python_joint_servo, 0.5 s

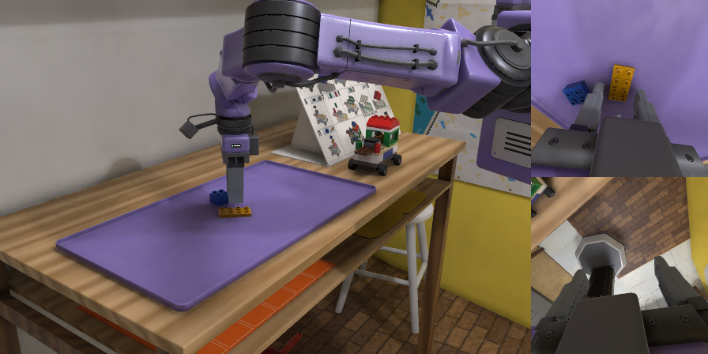R joints 161 56 43 116 -16 -112 82, 401 -257 303, 0 0 -100, 0 -100 0, 94. L joints 137 75 27 103 -59 -84 -67, 456 438 51, 0 0 -100, -93 38 0, 44. Torso joints 705. Camera -408 861 424, 82 -47 -34, -49 -87 0
right.servo_j([2.811, 0.983, 0.751, 2.027, -0.281, -1.963, 1.425])
right.gripper.move(0.094)
left.servo_j([2.392, 1.308, 0.463, 1.802, -1.025, -1.467, -1.174])
left.gripper.move(0.044)
torso.move(0.705)

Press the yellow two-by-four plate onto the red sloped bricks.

right.servo_j([2.811, 0.982, 0.751, 2.027, -0.281, -1.962, 1.426])
left.servo_j([2.353, 1.308, 0.455, 1.792, -1.056, -1.411, -1.202])
